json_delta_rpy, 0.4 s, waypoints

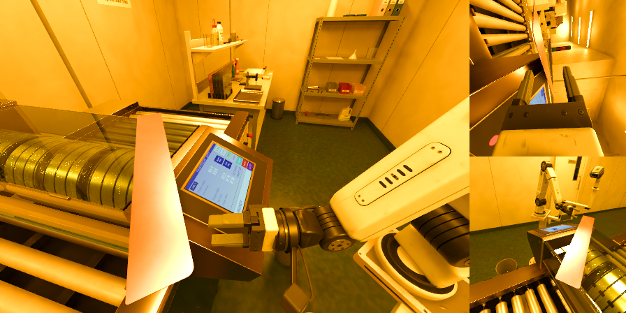R 324 383 1195, 50 87 0, 0 0 100, 48. Camera 184 435 1461, 68 -41 -60, -52 -85 0

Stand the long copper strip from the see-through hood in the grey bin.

{"arm": {"position": {"x": 38.2, "y": 63.1, "z": -1.5}}}
